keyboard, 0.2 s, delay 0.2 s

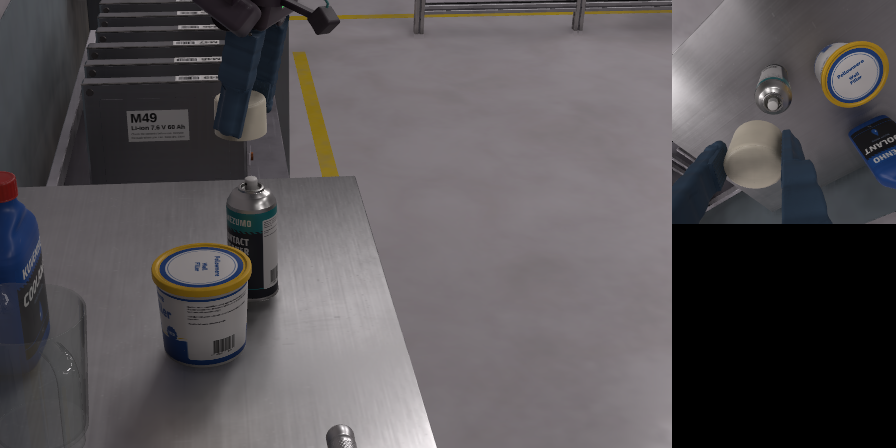R -122 509 1275, -22 97 9, -37 0 -93, 64. Camera 744, 1 45 89, 100 -1 0

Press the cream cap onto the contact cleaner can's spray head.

> d3 f4 s7 x20
